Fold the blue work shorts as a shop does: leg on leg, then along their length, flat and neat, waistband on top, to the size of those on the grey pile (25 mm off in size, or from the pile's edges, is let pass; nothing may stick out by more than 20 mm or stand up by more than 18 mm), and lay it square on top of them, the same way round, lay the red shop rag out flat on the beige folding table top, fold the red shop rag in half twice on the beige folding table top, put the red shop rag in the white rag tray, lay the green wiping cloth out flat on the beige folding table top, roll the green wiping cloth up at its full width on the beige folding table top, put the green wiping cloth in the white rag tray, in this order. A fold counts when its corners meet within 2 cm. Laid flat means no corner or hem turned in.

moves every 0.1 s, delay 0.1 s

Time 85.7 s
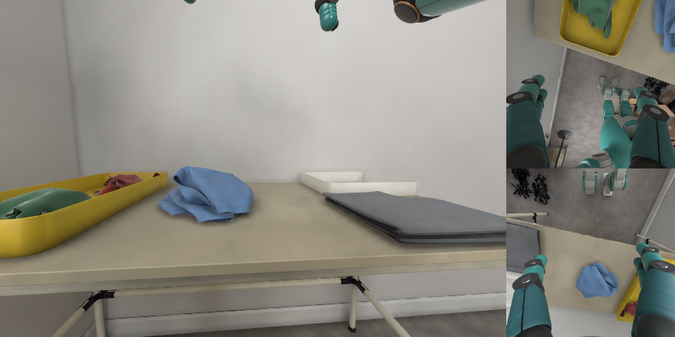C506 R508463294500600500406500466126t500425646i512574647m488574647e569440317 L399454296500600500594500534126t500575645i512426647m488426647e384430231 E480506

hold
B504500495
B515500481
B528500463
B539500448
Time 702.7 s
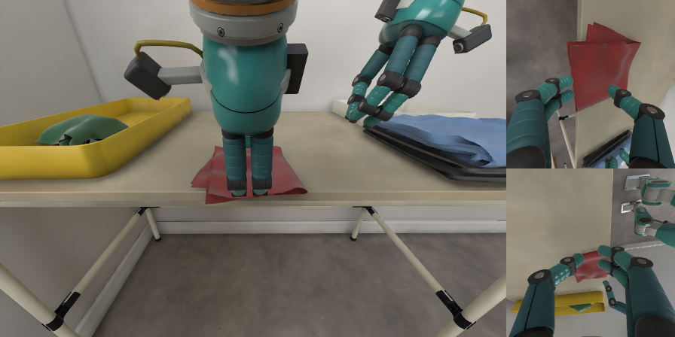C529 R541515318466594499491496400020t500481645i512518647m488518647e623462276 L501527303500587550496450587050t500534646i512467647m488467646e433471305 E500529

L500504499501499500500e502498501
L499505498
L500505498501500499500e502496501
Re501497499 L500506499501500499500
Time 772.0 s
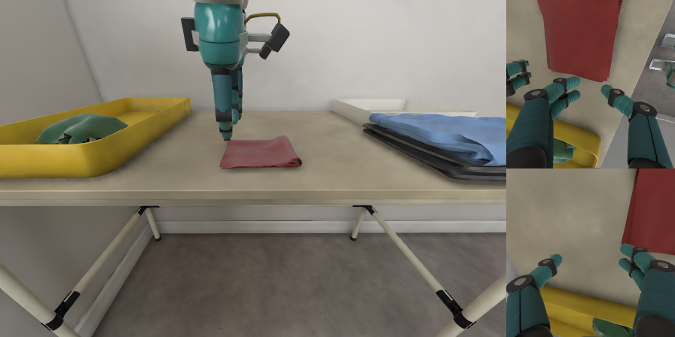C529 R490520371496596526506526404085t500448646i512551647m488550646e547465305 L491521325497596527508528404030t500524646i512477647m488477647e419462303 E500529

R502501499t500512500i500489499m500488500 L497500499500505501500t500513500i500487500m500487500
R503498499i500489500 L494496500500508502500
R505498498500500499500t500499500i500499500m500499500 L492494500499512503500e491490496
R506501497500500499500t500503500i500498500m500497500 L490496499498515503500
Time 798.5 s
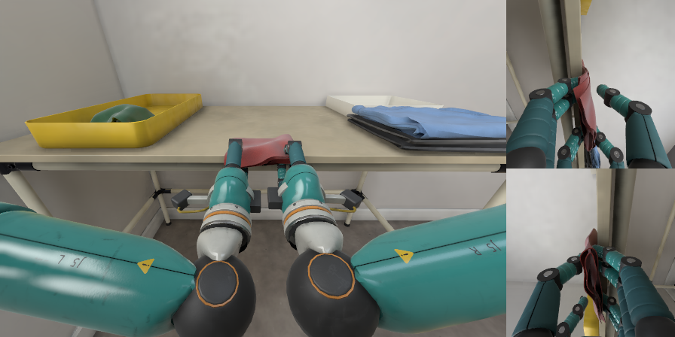C528 R518536330501490600500600510001t500490647i512508648m488507647e588522275 L494536330503484599504401484018t500518646i512483646m488483646e420525276 E500529

L500501499509502508500
L500501499509502508500
L500501499510502508500
L500501499510502508500
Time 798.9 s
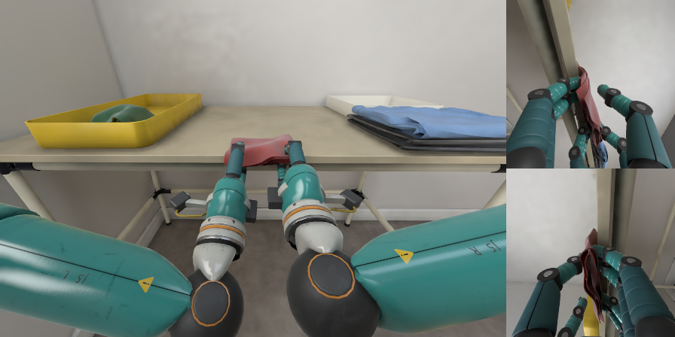C528 R518536330501490600500600510001t500490647i512508648m488507647e588521275 L494537330509472596515406471020t500519646i512482646m488482646e419524277 E500529

L500501499509502508500
L499501499509502509500
L499501500510502509500
L500501500509502508500e501495505
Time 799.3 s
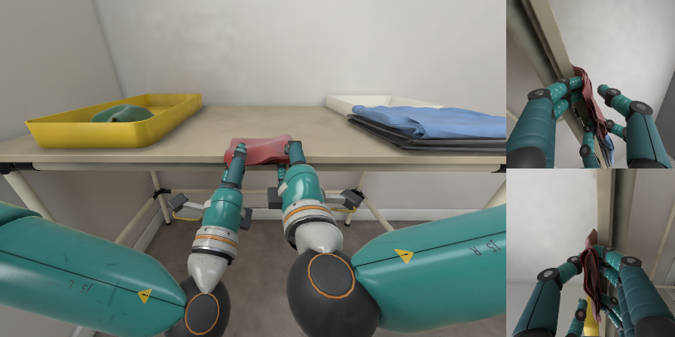C528 R518536330501490600500600510001t500490647i512508648m488507647e588521275 L494537329516459590526414456020t500519646i512482646m488482646e419523277 E500529

L500501499508502507500
L500501499506502505500
L500501500504501504500
L500500500503500502500
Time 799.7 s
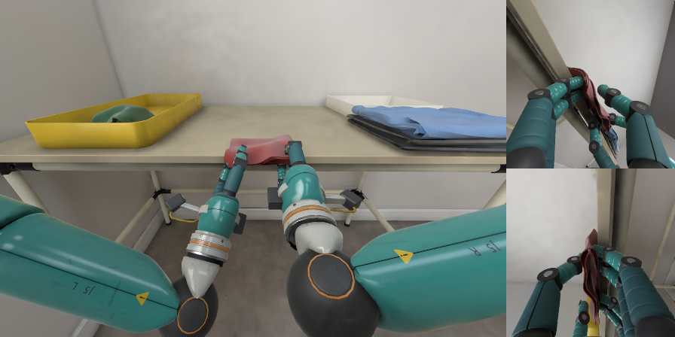C528 R518537330501490600500600510001t500490647i512508648m488507647e588522275 L494537329523451584533423445020t500519646i512482646m488482646e419522279 E500529

hold
hold
hold
L499501502t500494500i500505500m500505500
L498503503
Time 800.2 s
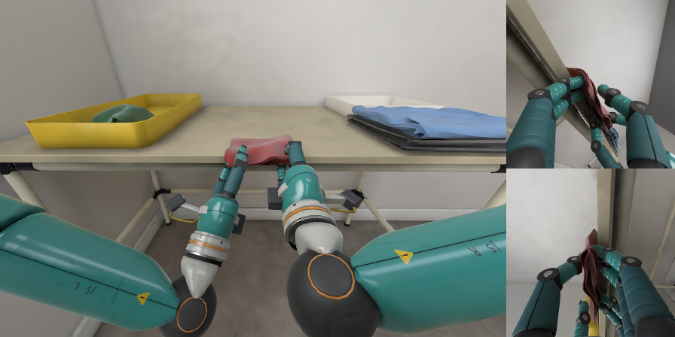C528 R518537330501490600500600510001t500490647i512508648m488507647e588522275 L494537329524449582534425443020t500519646i512482646m488482646e420522279 E500529

L498504503499501500500t500494500
L498503503t500494500i500505500m500505500
L498502502t500494500i500505500m500505500
L499501501t500494500i500505500m500505500
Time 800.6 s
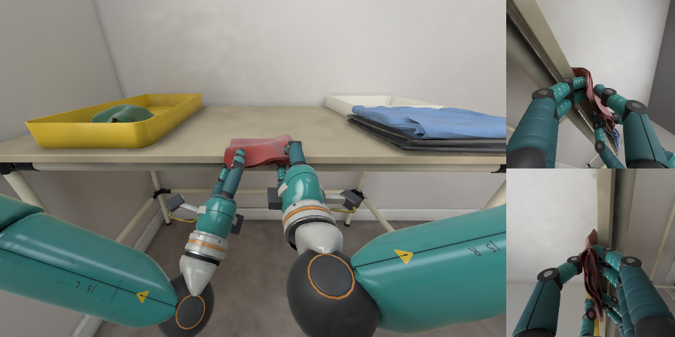C528 R518537330501490600500600510001t500490647i512508648m488507647e588522275 L493539330525450583533424444008t500512646i512486647m488487647e419522279 E500529

Lt500494500i500505500m500505500
Lt500493499i500506500m500506500
Lt500497498i500507499
Li500509499m500507499
Lt500497498i500504498m500508499
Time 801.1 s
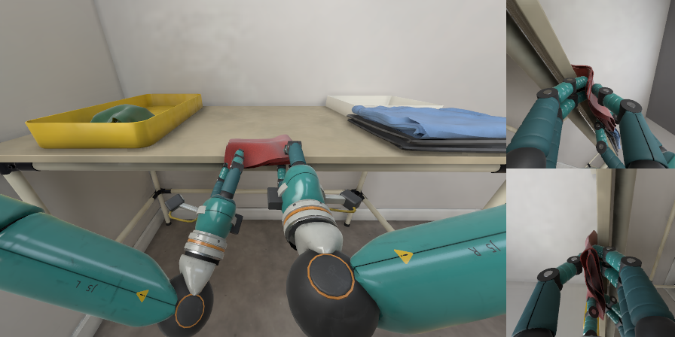C528 R518537330501490600500600510001t500490647i512508648m488507648e588522275 L493539330525450583533424444003t500510648i512489648m488491648e419522279 E500529

Lt500493498i500505498m500504498
Lt500488496i500507497m500506497
Lt500484493i500511495m500509495
Lt500484493i500512495m500511495
hold
Lt500484493
hold
L500500500499499499500
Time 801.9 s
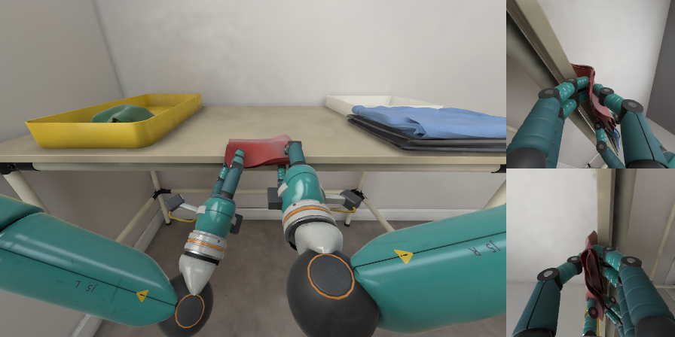C528 R518537330501490600500600510001t500490647i512508648m488507648e588522275 L493539330525450583534424444002t500510647i512491648m488493648e419522279 E500529

L500500500497499497500
R500499500499500500500 L501499499494499495500
L501498499492498494500
R500499500499500500500 L501498500492498493500
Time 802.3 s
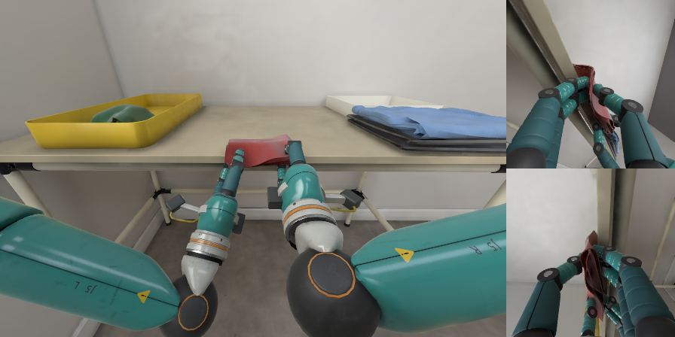C528 R518536330501491600500600509001t500490647i512508648m488507648e588521275 L493539330521454586530419449002t500510647i512491648m488493648e419522278 E500529

R500499501 L501498501492498492500
R500498501499500500500 L501496500491498491500
R500498500 L501495500491498491500
R500497500499500500500 L500495501491498492500e501499501
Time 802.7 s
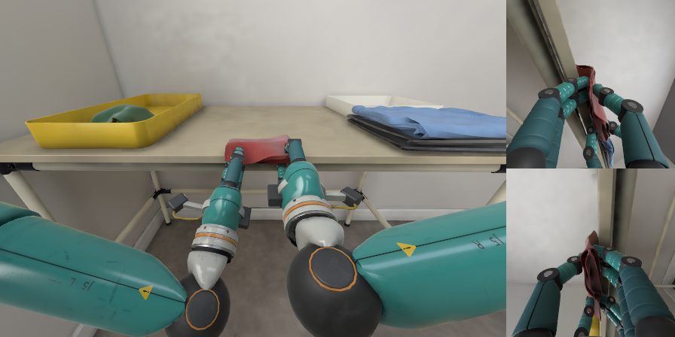C528 R518536331501493600500600507001t500490647i512508648m488507648e589521275 L493537331513464592521410462001t500510647i512490648m488493648e419524277 E500529

R500497501498500500500 L501495501491498492500
R500497501 L501494501491498492500
R500498501499500500500 L501495500491498492500
R500497501499500500500 L500495501491497492500
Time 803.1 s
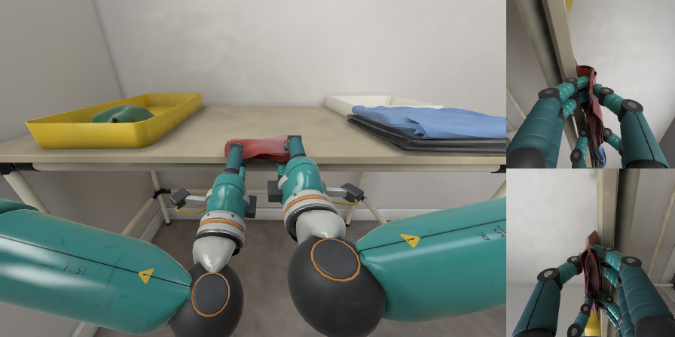C528 R518535331501495600500600505001t500490647i512508648m488507648e589521275 L493535331506476597510404475001t500510647i512490648m488493648e419524277 E500529

R500496501498500500500 L501494501491498492500
R500495501496500500500 L501492501490498494500
R500494502494500500500 L500491502489499496500
R500491503492500500500 L500490504488499498500
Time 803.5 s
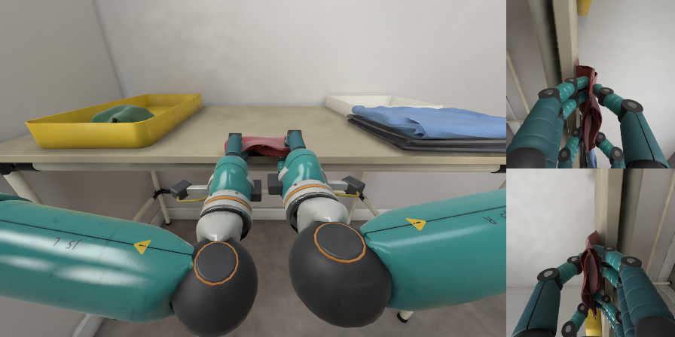C528 R518533331501499600500600501001t500490647i512508648m488507648e589520276 L493533332501491600501400491001t500510647i512490648m488493648e419524277 E500529

R500489504490500500500 L501487505488499500500
R501486505490500500500 L501485506488500500500
R501484505490500500500 L500485507488500500500e498489512
R500484506490500500500 L500484507488500500500
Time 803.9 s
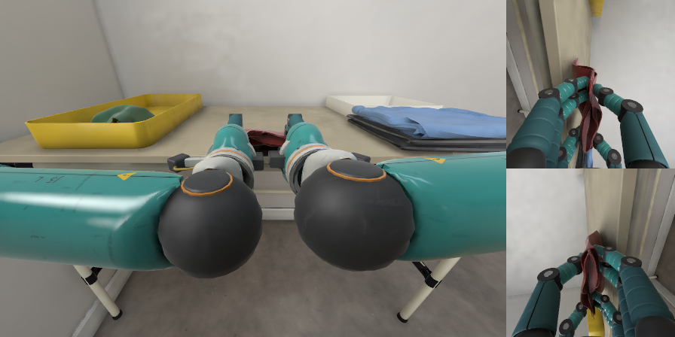C528 R518528333501514599500599486001t500490647i512509648m488507648e591516279 L494528334501509600500400509001t500510647i512490648m488493648e418522279 E500529

R500484507490500500500 L501483507488500500500
R500483508490500500500 L500484507488500500500
R500484508491500500500 L500485507488500500500
R500485509491500500500 L500485509489500500500
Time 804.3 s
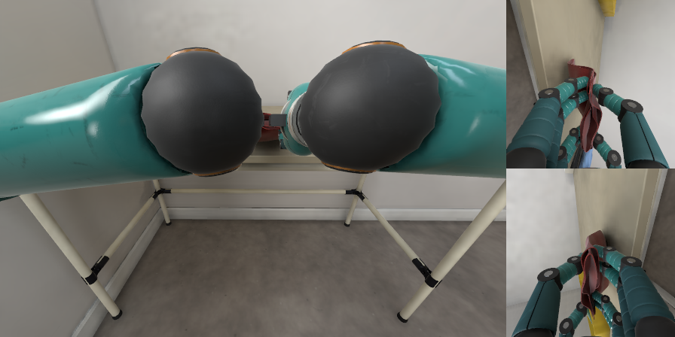C528 R518521337501529596499596471001t500490647i512509648m488507648e591511283 L494521337501528596500404528001t500510647i512490648m488492648e419517284 E500529

R501485510491500500500 L500485510490500500500
R501485511491500500500 L501486511491500500500
R501485512490500500500 L501486512491500500500
R500486512490500500500 L500486512490499501500
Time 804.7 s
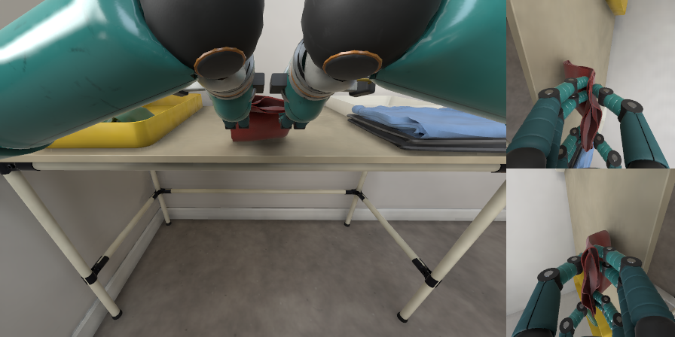C528 R518515341501542591499591458001t500490647i512509648m488507648e590506287 L494515341501542591500409542001t500509647i512490648m488492648e421512288 E500529

R499486512491500500500 L499486512490499501500
R499485512491500500500 L499485512491500500500
R500485512491500500500 L500485512491500500500
R500485511492500500500 L500485511492500500500
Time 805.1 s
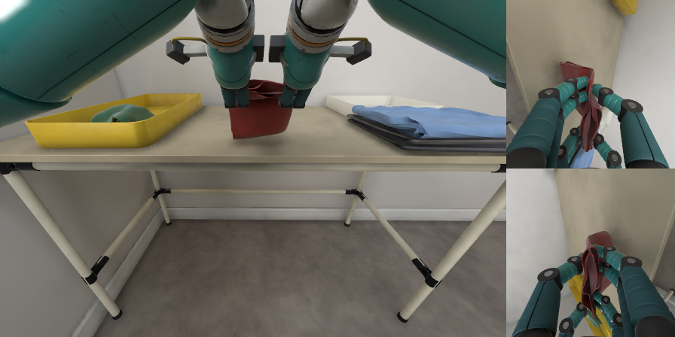C528 R518508346501555584499584445001t500490647i512509648m488507648e588500291 L494508347501555584501416555001t500509647i512490648m488492648e424506293 E500529

R500486510493500500500 L499486510493500500500
R500486511493500501500 L499486510493500500500
R500485511493500500500 L500485510493500500500
R500486510494500500500 L500486510494500500500
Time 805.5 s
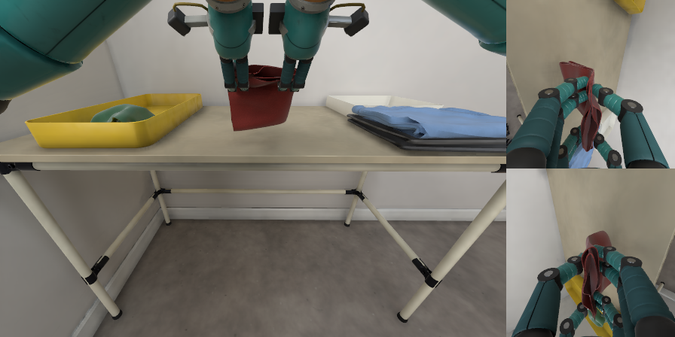C528 R518503351501564577499577436001t500490647i512509648m488507648e586494295 L494502351501564577501423564001t500509647i512490648m488492648e427501297 E500529

R500488509494500500500 L500488509494500500500
R500491507495500500500 L500490507495500500500
R500493505497500500500 L500492505497500500500
L500497503
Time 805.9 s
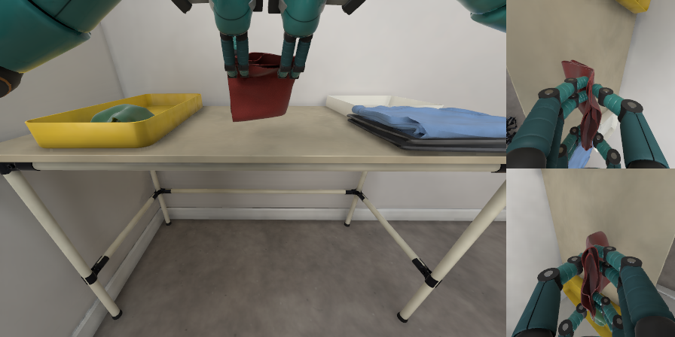C528 R518498354501570571499571430001t500490647i512509648m488507648e583489298 L494497354501570571501429570001t500509647i512490648m488492648e430495300 E500529

L500499501
hold
hold
hold
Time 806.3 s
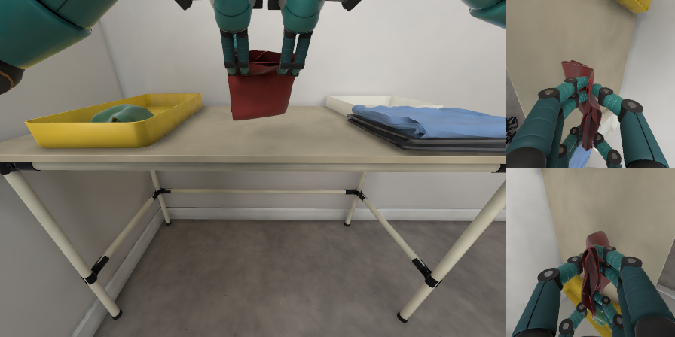C528 R518497355501570571499571430001t500490647i512509648m488507648e583488298 L494497355501570571501429570001t500509647i512490648m488492648e430494300 E500529

R500496500e502491500 L500496500e498494500
R500487500e505478500 L500488500e494479501
R500478500501500500500e505466498 L500479500501500500500e491465500
R501472500e505460496 L500473500e491458498
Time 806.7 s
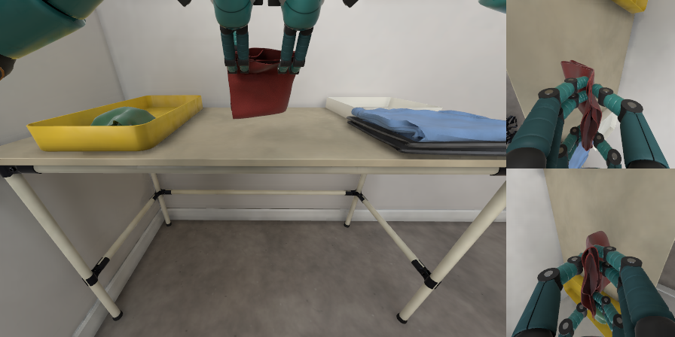C528 R514493357499570571501571430001t500490647i512509648m488507648e581484302 L490493357499570571500428570001t500509647i512490648m488492648e427490301 E500529

R500469499501500500500e504459494 L500470500501500500500e493456496
R500473499e503462492 L500473500e494459494
R500477500e503465491 L500476499e495462492
R500478500e502466489 L500478499e495465490
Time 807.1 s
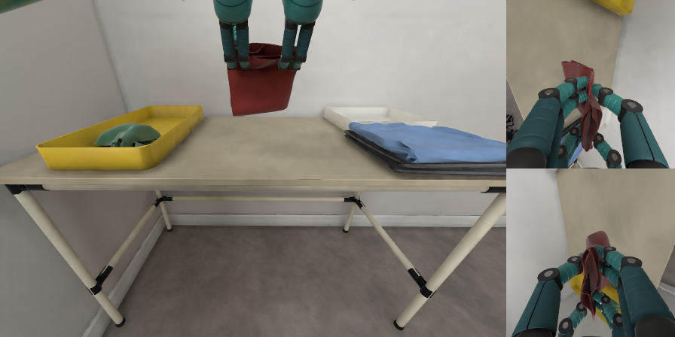C529 R518489356500569573500573431001t500490647i512509648m488507648e586476299 L494489356499569573500427569001t500509647i512490648m488492648e427481299 E500529

R500480499e502467487 L500480500e496466488
R500482499e501468486 L500482500e497465486
R500487500e500470484 L500488500e497467484
R500496501498500501500e498475482 L500496500498500499500e499472482
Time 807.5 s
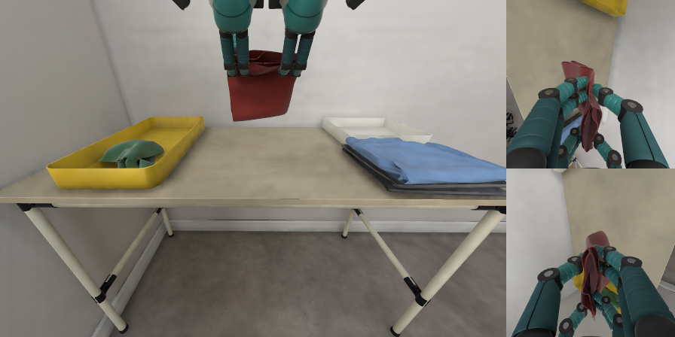C529 R512496350501569573500573431001t500490647i512509648m488507648e580476286 L488495350500569573501427569001t500509647i512490648m488492648e419480289 E500529

R500506501 L500507501497500499500
R500509500498500500500 L500509501498500500500
hold
R500493501 L500493501
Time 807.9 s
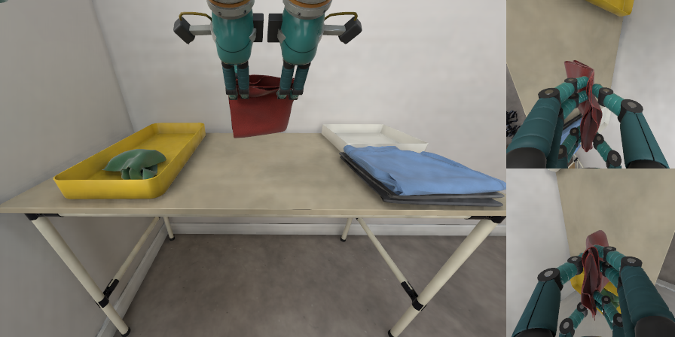C529 R515511346500572570500570428001t500490647i512509648m488507648e583483278 L491511346499571570500430571001t500509647i512490648m488492648e423486279 E500529

hold
hold
hold
hold
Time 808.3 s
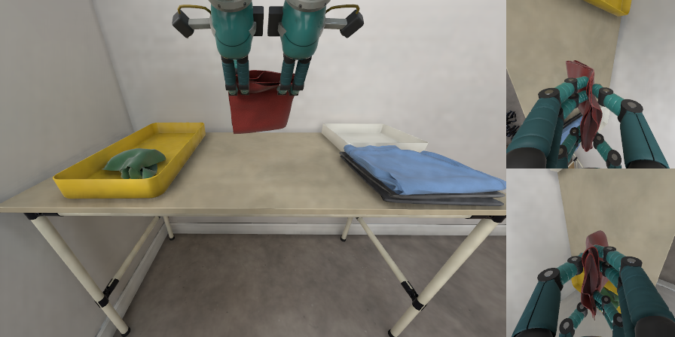C529 R515509346500571571500571429001t500490647i512509648m488507648e583482279 L491509346500571571500429571001t500509647i512490648m488492648e423486280 E500529

hold
R500498500
hold
hold
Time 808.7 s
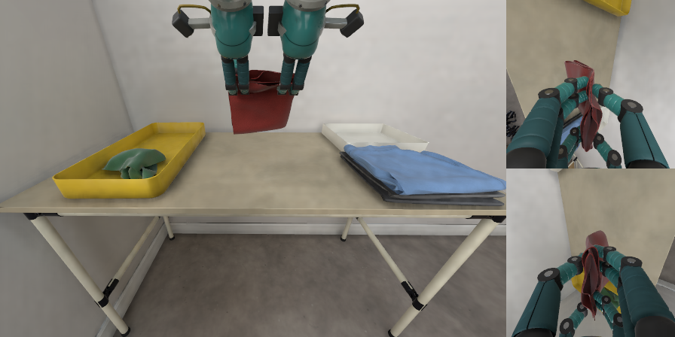C529 R515509346500571571500571429001t500490647i512509648m488507648e583482278 L491509346500571571500429571001t500509647i512490648m488492648e423485280 E500529

hold
hold
hold
hold
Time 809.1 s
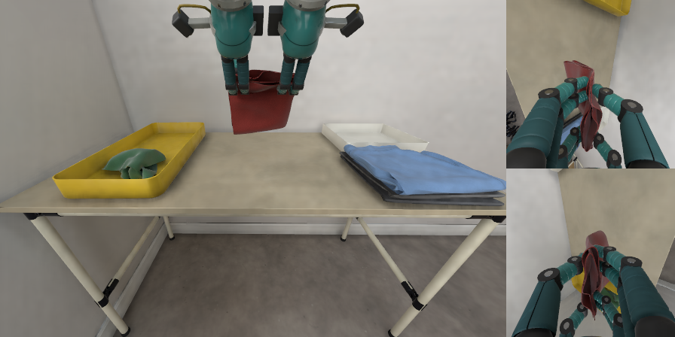C529 R515509346500571571500571429001t500490647i512509648m488507648e583482278 L491509346500571571500429571001t500509647i512490648m488492648e423485280 E500529

L500499500
hold
hold
B502498500
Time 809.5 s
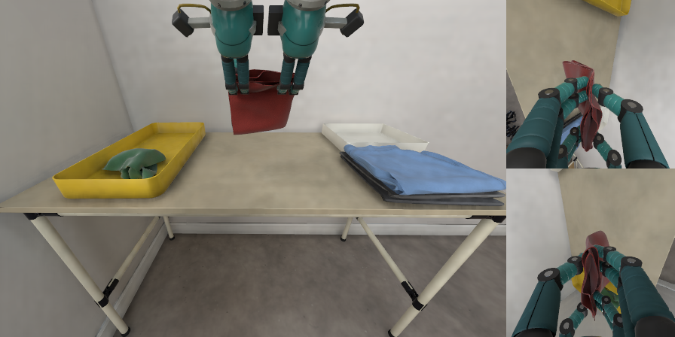C529 R515509346500571571500571429001t500490647i512509648m488507648e583482278 L491509346500571571500429571001t500509647i512490648m488492648e423485280 E500529

B505495500
B508491500
B512488500
B515485500
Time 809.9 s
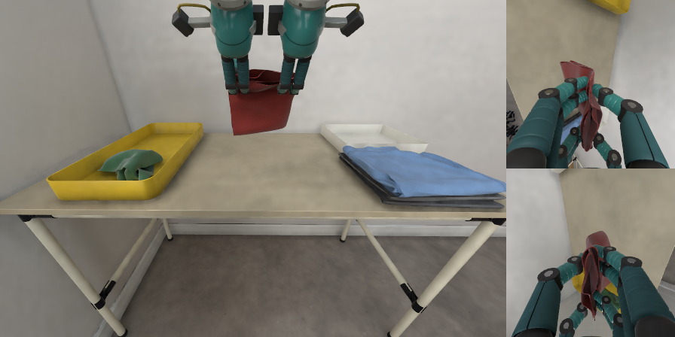C529 R516509347500571571500571429001t500490647i512509648m488507648e584482279 L492509347500571571500429571001t500509647i512490648m488492648e423485280 E500529

B518481499
B521478499
B524475500
B526473500
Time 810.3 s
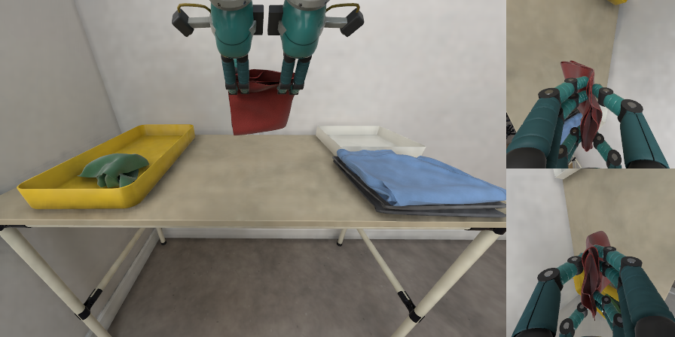C529 R518506352500571571500571429001t500490647i512509648m488507648e585480284 L494506352499571571500429571001t500509647i512490648m488492648e425483284 E500529

B528471499
B530469499
B532466500
B534465500
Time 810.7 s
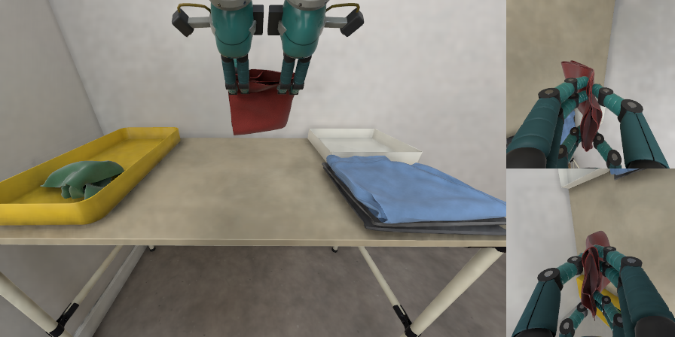C529 R519507351500571571499571429001t500490647i512509648m488507648e585480282 L495506352500571571500429571001t500509647i512490648m488492648e425483284 E500529

B535464499
B536463499
R500500500 B536462499
B536461499
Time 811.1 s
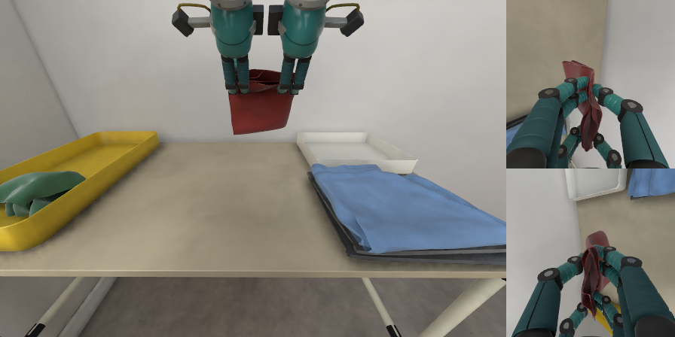C529 R520503352501571571499571429001t500490647i512509648m488507648e585476281 L496503353501571571501429571001t500509647i512490648m488492648e424480285 E500529

B537462499
B537462500
B536463500
B534464499
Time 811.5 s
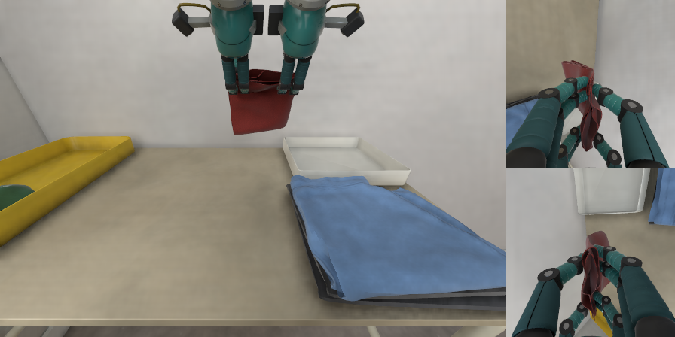C528 R517511355499571571500571429001t500490647i512509648m488507648e584483286 L493510354499571571499429571001t500509647i512490648m488492648e423487285 E500529

B533466499
B531467499
B530469500
B528471500
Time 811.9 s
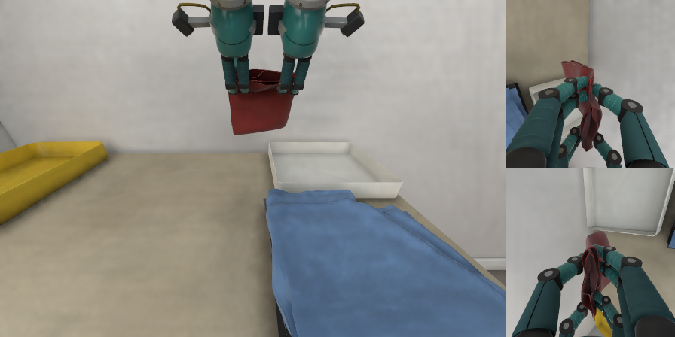C528 R520505354500571571499571429001t500490647i512509648m488507648e586477284 L496504354500571571500429571001t500509647i512490648m488492648e426481286 E500529

B525474499
B522477499
B520480500
B517482500
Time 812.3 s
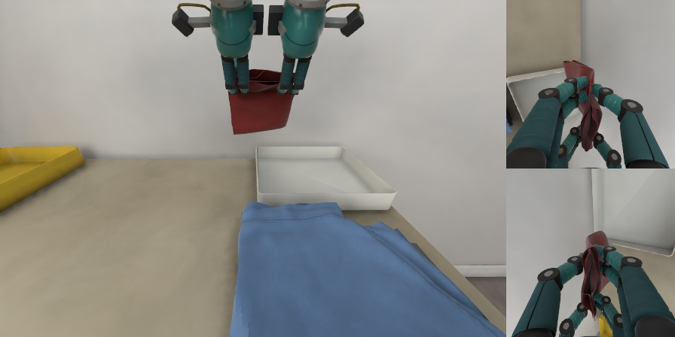C529 R518504349500571571499571429001t500490647i512509648m488507648e585477280 L494504349500571571501429571001t500509647i512490648m488492648e424480282 E500529

B514486500
B510489500
B507493500
B504496500
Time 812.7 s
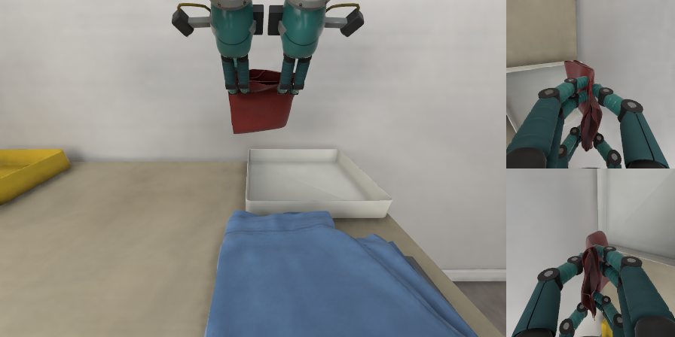C529 R517504346501571571498571429001t500490647i512509648m488507648e584477276 L493504347501571571502429571001t500509647i512490648m488492648e423480281 E500529

hold
hold
hold
hold
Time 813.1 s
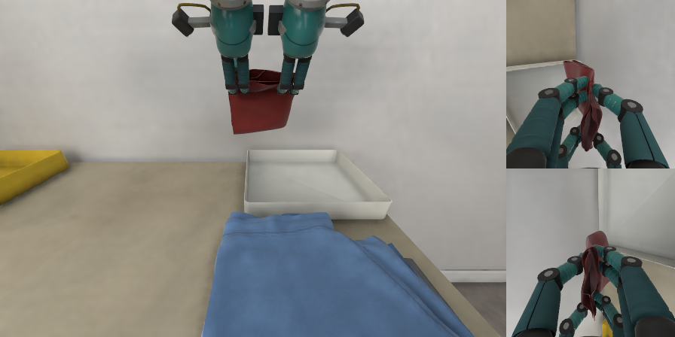C529 R516507347502571571498571429001t500490647i512509648m488507648e583480278 L492506348501571571502429571001t500509647i512490648m488492648e422483284 E500529

hold
hold
hold
hold
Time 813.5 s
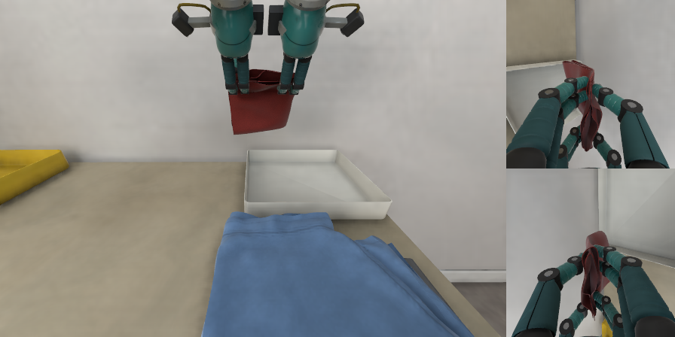C529 R516507348502571571498571429001t500490647i512509648m488507648e583480278 L492507348501571571502429571001t500509647i512490648m488492648e422483284 E500529

hold
hold
hold
R506502501 L506503501
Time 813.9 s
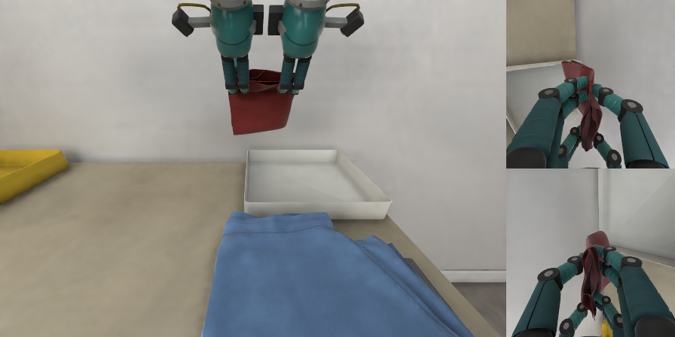C529 R516507348502571571498571429001t500490647i512509648m488507648e583480278 L492506348501571571502429571001t500509647i512490648m488492648e422483284 E500529

R512505501501500500500 L512506502501500500500
R519509502502500500500 L519509503502500500500
R523512504503500500500 L524511503503500500500
R524513505503499500500 L524513504503500500500
